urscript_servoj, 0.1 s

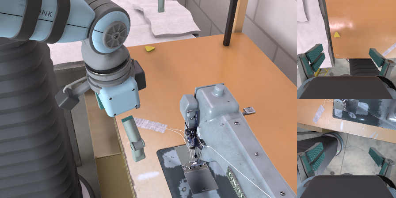R joints -22 110 117 102 -52 16, 330 -376 1024, 12 14 -98, 19 -98 -12, 120. L joints 63 0 42 0 -105 0, 552 212 977, 0 0 -100, 0 -100 0, 120. Torso joints 409. Camera 269 -779 1442, 19 73 -65, 97 -25 0
servoj([-0.3801, 1.9252, 2.0425, 1.7882, -0.9012, 0.2813]) # right
rq_move(0) # right
servoj([1.1065, -0.0002, 0.7336, 0.0002, -1.8408, -0.0008]) # left
rq_move(0) # left
set_torso([0.409])

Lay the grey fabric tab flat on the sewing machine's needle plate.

servoj([-0.3441, 1.7141, 2.0167, 1.6553, -0.9458, 0.1432]) # right
servoj([1.1066, -0.0001, 0.7330, -0.0004, -1.8400, -0.0008]) # left
